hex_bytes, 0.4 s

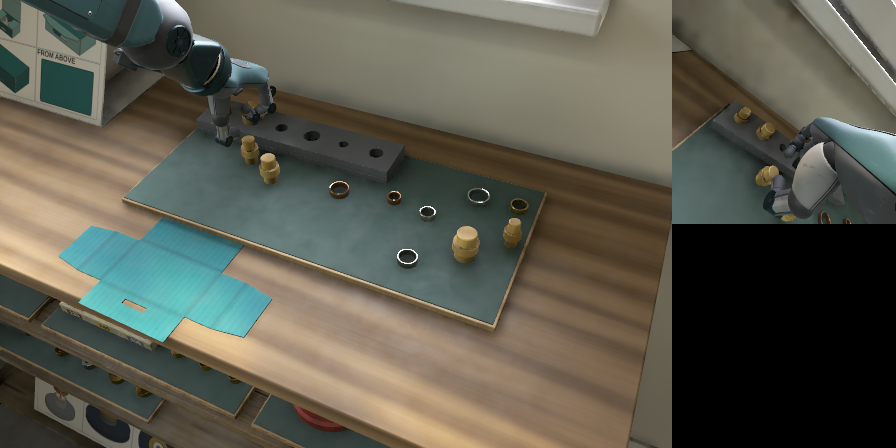R -147 521 704, 0 100 0, 60 0 80, 18, tips 17 24 107, 17 70 108, 7 44 74. Camera 584, -4 71 71, 100 5 0

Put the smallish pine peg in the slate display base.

8017FF8F3800800800D0A800800800800800800800800800
